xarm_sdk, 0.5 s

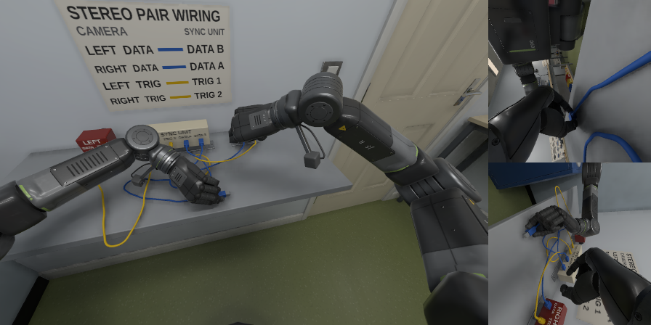R 515 -123 133, 71 0 -71, 0 100 0, 10, tips 15 29 124, 15 65 125, 6 44 74, -10 40 66, -22 39 60. L 444 -36 12, 13 -76 -64, 99 16 0, 4, tips 14 -35 125, 15 -64 127, 6 -44 74, -10 -41 66, -21 -39 60. Base. Camera 127 -22 396, 73 -20 -65, -24 -97 2
right.set_servo_cartesian([514.5, -123.1, 132.6, 179.9, 44.9, 180.0])
right.set_gripper_position(92)
right.move_thumb(15.4, 28.8, 124.3)
right.move_index(15.4, 65.0, 125.4)
right.move_middle(6.1, 43.6, 73.8)
right.move_ring(-10.0, 40.3, 65.8)
right.move_little(-21.5, 38.8, 59.6)
left.set_servo_cartesian([444.2, -36.2, 12.0, -179.9, 50.5, 99.5])
left.set_gripper_position(38)
left.move_thumb(14.4, -34.7, 125.0)
left.move_index(14.8, -64.3, 127.0)
left.move_middle(6.4, -43.7, 74.1)
left.move_ring(-9.9, -40.7, 65.6)
left.move_little(-21.1, -38.7, 59.8)
base.move(0.0, 0.0, 0.0)

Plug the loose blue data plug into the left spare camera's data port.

right.set_servo_cartesian([515.4, -123.3, 132.1, 179.9, 44.9, 180.0])
right.set_gripper_position(88)
right.move_thumb(15.5, 28.9, 124.3)
right.move_index(15.3, 64.7, 125.3)
right.move_middle(6.0, 43.8, 73.9)
right.move_ring(-10.0, 40.2, 65.5)
right.move_little(-21.3, 38.7, 59.7)
left.set_servo_cartesian([447.8, -34.8, 18.7, -180.1, 50.1, 99.5])
left.set_gripper_position(0)
left.move_thumb(17.8, -65.3, 111.4)
left.move_index(21.1, -29.5, 111.5)
left.move_middle(6.4, -43.8, 71.1)
left.move_ring(-9.9, -40.7, 62.6)
left.move_little(-20.1, -38.7, 56.9)
base.move(0.1, 0.0, 0.0)
